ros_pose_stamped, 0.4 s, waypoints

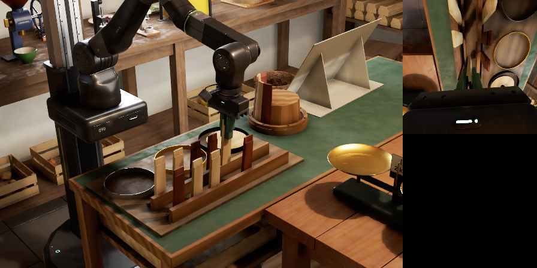R 709 23 177, -8 -1 -100, -99 -10 8, 9. Base. Camera 1838 -976 936, -70 56 -45, 64 77 -4
pose: {position: {x: 0.7094, y: 0.0234, z: 0.1771}, orientation: {x: 0.740, y: -0.671, z: -0.026, w: 0.033}}
gripper: {position: 0.0091}
base: {forward: 0.0000, left: 0.0000, turn_left: 0.000}

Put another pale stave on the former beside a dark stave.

pose: {position: {x: 0.6710, y: 0.0955, z: 0.1960}, orientation: {x: 0.890, y: -0.455, z: -0.020, w: 0.039}}
gripper: {position: 0.0001}
base: {forward: -0.0001, left: 0.0001, turn_left: 0.000}
